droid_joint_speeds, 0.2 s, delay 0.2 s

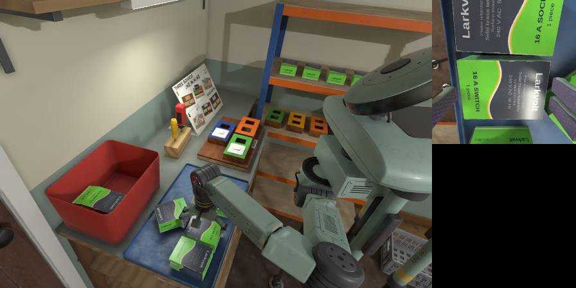R joints -77 109 79 126 69 87 -122, 591 65 57, 1 0 -100, 95 -31 1, 120. Torso joints 619. Base. Camera 588 548 788, -3 -80 -60, -100 -1 6

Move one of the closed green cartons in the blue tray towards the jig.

[0.01, -0.03, 0.09, 0.03, 0.08, -0.06, -0.02, 0.00, 0.000, 0.000, 0.000, 0.00]
